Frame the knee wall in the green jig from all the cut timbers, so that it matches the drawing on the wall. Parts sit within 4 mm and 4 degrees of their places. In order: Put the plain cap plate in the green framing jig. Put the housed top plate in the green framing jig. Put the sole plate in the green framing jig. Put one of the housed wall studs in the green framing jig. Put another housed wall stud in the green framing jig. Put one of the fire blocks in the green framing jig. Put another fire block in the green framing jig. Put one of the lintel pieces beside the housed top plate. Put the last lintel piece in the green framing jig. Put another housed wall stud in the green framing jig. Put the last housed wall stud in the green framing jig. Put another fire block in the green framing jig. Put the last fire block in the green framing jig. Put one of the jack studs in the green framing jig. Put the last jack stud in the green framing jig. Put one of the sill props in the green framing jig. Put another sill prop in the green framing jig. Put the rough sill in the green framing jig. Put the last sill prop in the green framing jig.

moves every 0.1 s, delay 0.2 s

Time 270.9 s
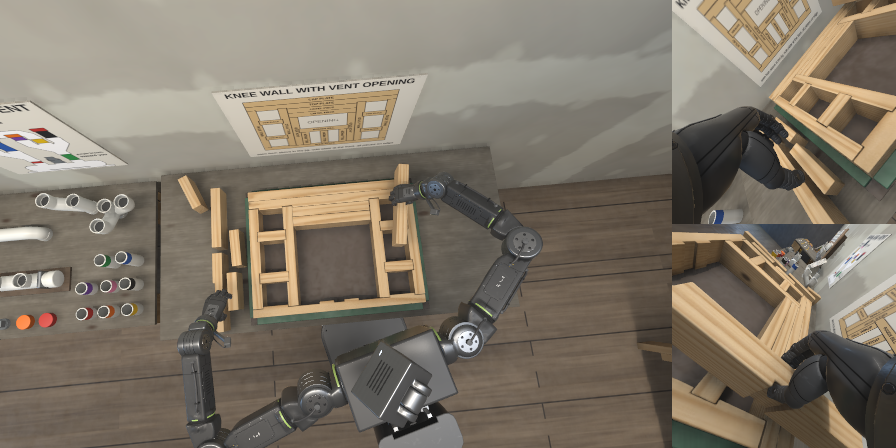C578 R555820332500600500400500504024t512520604i517556606m503556605r489556602l477555591e625757280 L406805243501600500483500401048t513491604i518430605m503431605r490430602l477428592e411768148

B501567474
B502565474
B502564475
B501562477
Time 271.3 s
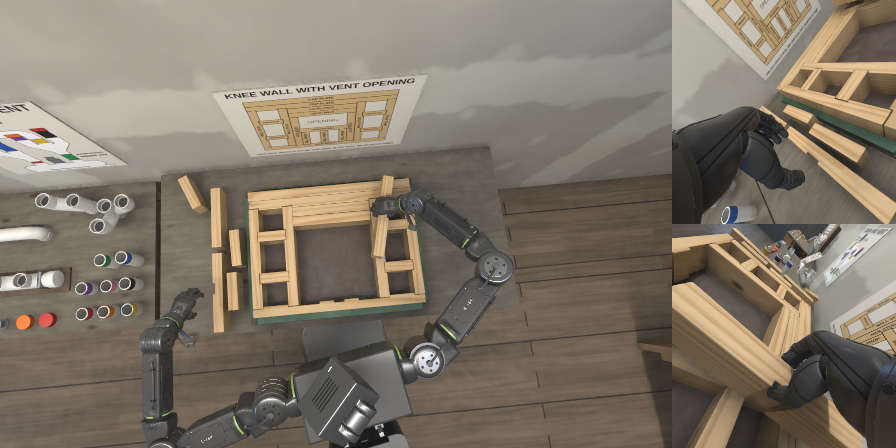C578 R538820321500600500401500512024t512520604i517556606m503556605r489556602l477555591e603757264 L382805244501600500476500403048t513491604i518430605m503431605r490430602l477428592e380768150

B501559478
B501555479
B501551480
Ri500480493r501494498l499499500 B501546482
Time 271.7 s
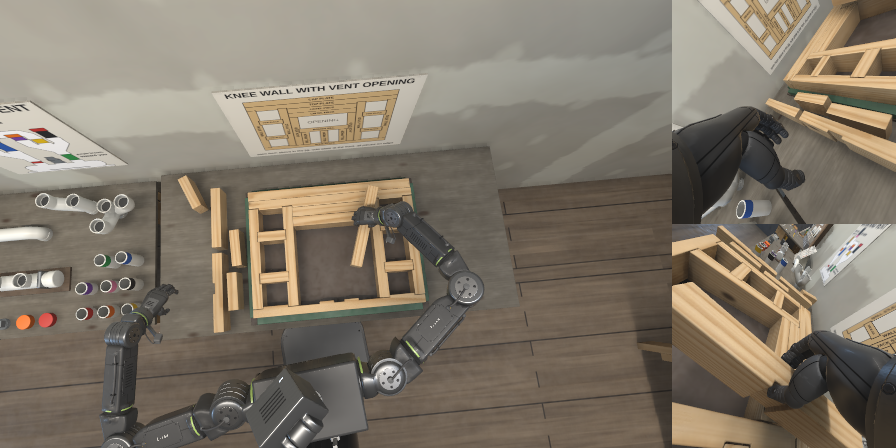C578 R521820313500600500402500519024t512520604i517556606m503556605r489556602l477555591e583757251 L361805248501600500469500405048t513491604i518430605m503431605r490430602l477428592e352768153

B500541484
B500535486
B500530489
B500524491
